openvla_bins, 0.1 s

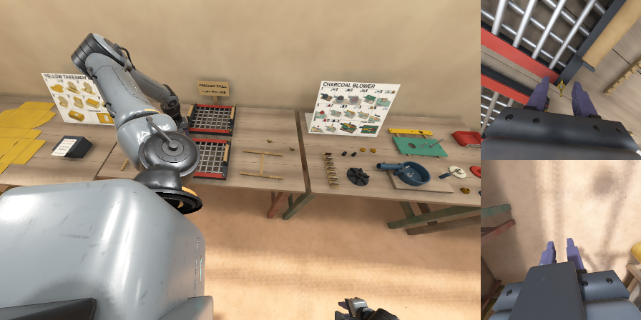R 404 581 619, 0 53 85, 9 84 -53, 24. L -335 -139 941, 0 53 85, -95 27 -17, 44. Base. Head 85 58. Camera 1604, 0 -53 -85

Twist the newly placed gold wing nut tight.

128 128 128 128 128 128 65 128 128 128 129 127 127 120 128 128 128 128 128
